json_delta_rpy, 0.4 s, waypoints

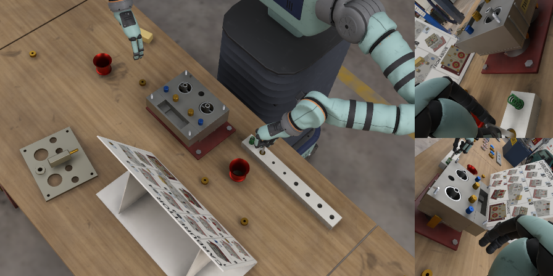R 476 -172 966, -1 0 -100, 36 93 0, 54, tips 13 6 105, 18 73 105, 3 72 105. L 379 256 868, 0 0 -100, -84 55 0, 0, tips 13 -29 104, 14 -45 105, 6 -37 61. Base. Camera 1048 630 2143, -38 -33 -86, -73 68 6

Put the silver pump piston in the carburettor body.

{"right": {"position": {"x": -0.2, "y": 0.0, "z": 0.1}, "rotation": {"roll": 0.1, "pitch": 0.0, "yaw": 0.0}, "thumb": {"thumb_x": 0.1, "thumb_y": 0.1, "thumb_z": 0.0}, "index": {"index_x": 0.0, "index_y": 0.4, "index_z": 0.0}, "middle": {"middle_x": 0.1, "middle_y": -0.1, "middle_z": -0.1}}, "left": {"position": {"x": 0.3, "y": -0.4, "z": 3.4}, "thumb": {"thumb_x": 0.8, "thumb_y": -9.1, "thumb_z": -3.4}, "index": {"index_x": 2.0, "index_y": 10.0, "index_z": -3.0}, "middle": {"middle_x": 0.0, "middle_y": 0.0, "middle_z": -4.3}}, "base": {"forward": -0.1, "left": 0.0, "turn_left": 0.0}}
